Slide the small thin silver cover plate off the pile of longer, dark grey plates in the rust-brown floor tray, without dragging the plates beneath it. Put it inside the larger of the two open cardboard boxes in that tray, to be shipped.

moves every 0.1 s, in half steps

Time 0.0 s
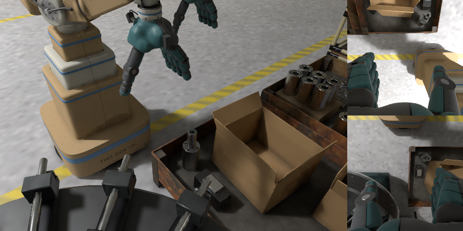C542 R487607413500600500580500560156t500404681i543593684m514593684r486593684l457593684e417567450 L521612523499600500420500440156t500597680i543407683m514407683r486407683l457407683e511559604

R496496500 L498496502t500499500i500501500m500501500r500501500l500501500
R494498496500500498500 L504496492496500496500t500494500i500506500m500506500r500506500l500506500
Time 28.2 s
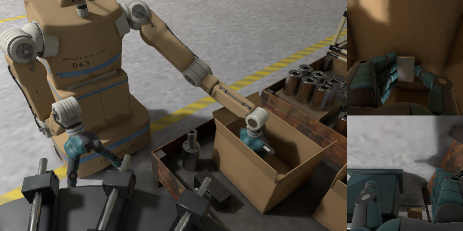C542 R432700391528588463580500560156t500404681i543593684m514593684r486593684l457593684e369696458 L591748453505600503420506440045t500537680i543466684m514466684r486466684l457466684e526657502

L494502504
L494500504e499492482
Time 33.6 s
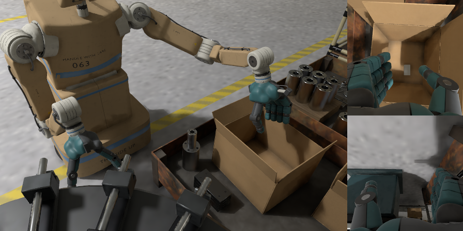C542 R432700391528588463580500560156t500404681i543593684m514593684r486593684l457593684e369696458 L599681447526591469421502439080t500554680i543449684m514449684r486449684l457449684e540647533

L498458506492500494500t500516500i500484500m500484500r500484500l500484500
L496454506492500494500t500519500i500482500m500482500r500482500l500482500
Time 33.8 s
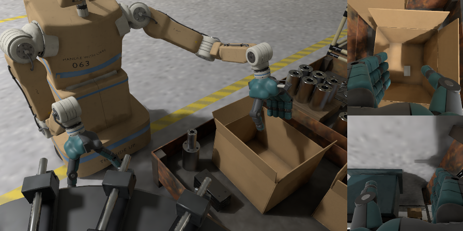C542 R432700391528588463580500560156t500404681i543593684m514593684r486593684l457593684e369696458 L599677447528590466421502439097t500562681i543439684m514439684r486439684l457439684e541646537

L496448504490500494500t500521500i500481500m500481500r500481500l500481500
L496446504490500492500t500519500i500481499m500481499r500481499l500481499
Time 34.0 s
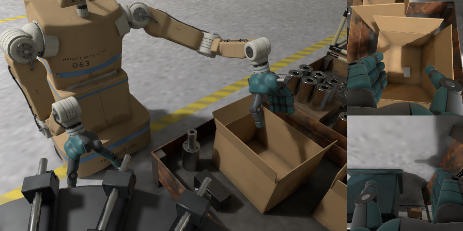C542 R432700391528588463580500560156t500404681i543593684m514593684r486593684l457593684e368696458 L598671448530588463421501439120t500573681i543428684m514428684r486428684l457428684e542643540

L494444506490500492500t500521499i500481499m500481499r500481499l500481499
L492442508488500493500t500518501i500486501m500486501r500486501l500486501
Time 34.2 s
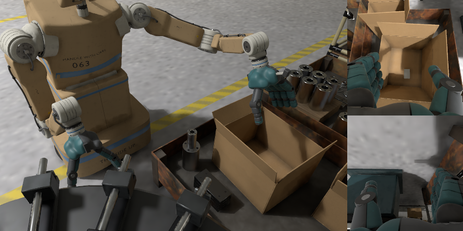C542 R432700391528588463580500560156t500404681i543593684m514593684r486593684l457593684e368696458 L598665448533585459421501439142t500584681i543416684m514416684r486416684l457416684e543640544

L491444512488502493500i500492501m500492501r500492501l500492501
L489448515488502493500i500494500m500494500r500494500l500494500
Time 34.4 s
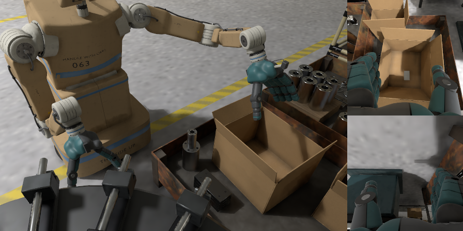C542 R432700391528588463580500560156t500404681i543593684m514593684r486593684l457593684e368696458 L597660449536582455421501439156t500593682i543411684m514411684r486411684l457411684e544635549

L489452517490500494500t500505499i500495499m500495499r500495499l500495499
L489456519492500494500
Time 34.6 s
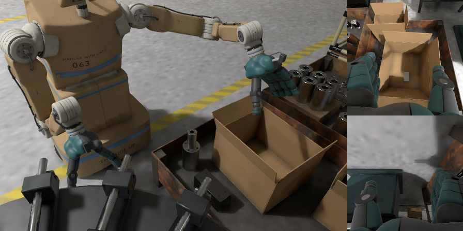C542 R432700391528588463580500560156t500404681i543593684m514593684r486593684l457593684e368696458 L596655451538579452421501439156t500595681i543408684m514408684r486408684l457408684e544630555

L489462519492502494500
L489470515494502496500
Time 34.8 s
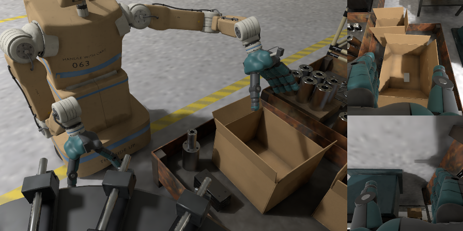C542 R432700391528588463580500560156t500404681i543593684m514593684r486593684l457593684e368696458 L595651453539577450421501439156t500597681i543406683m514406683r486406683l457406683e544623561

L492482508
L496492504
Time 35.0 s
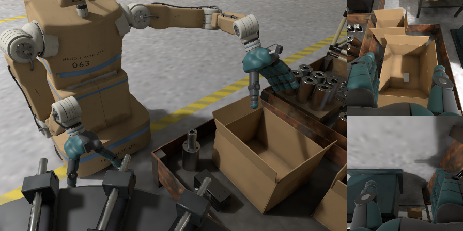C542 R432700391528588463580500560156t500404681i543593684m514593684r486593684l457593684e368696458 L594650453539577449420500439156t500597680i543406683m514406683r486406683l457406683e544620563

hold
hold
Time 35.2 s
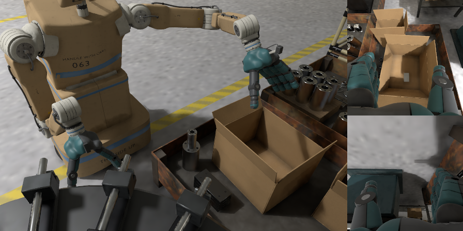C542 R432700391528588463580500560156t500404681i543593684m514593684r486593684l457593684e368696458 L594651453539577449420500439156t500597680i543406683m514406683r486406683l457406683e544620563

hold
hold
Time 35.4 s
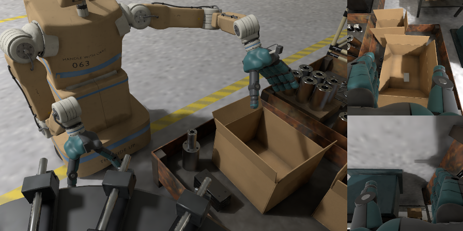C542 R432700391528588463580500560156t500404681i543593684m514593684r486593684l457593684e368696458 L594650453539577449420500439156t500597680i543406683m514406683r486406683l457406683e544620563

hold
hold
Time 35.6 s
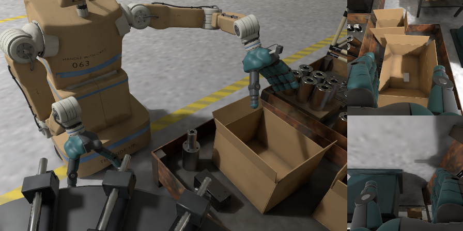C542 R432700391528588463580500560156t500404681i543593684m514593684r486593684l457593684e368696458 L594650453539577449420500439156t500597680i543406683m514406683r486406683l457406683e544620563

hold
hold
